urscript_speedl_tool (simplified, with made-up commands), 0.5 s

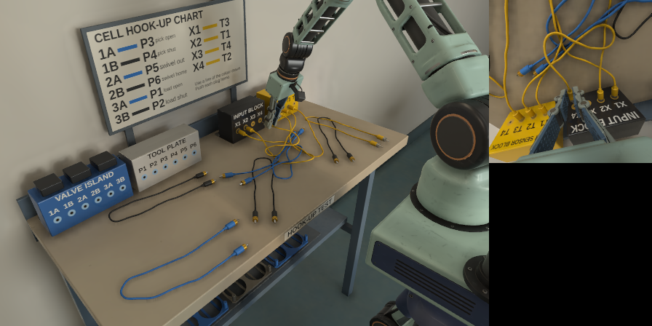R 67 565 1096, -24 94 24, -72 -1 -69, 13. Base. Camera 620, -2 55 83, 100 4 0

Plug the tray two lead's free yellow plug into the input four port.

speedl(in_tool([0.000, 0.000, 0.000, 0.00, 0.00, 0.00]), a=5)
rq_move(255)
set_base([0.000, 0.000, 0.000])
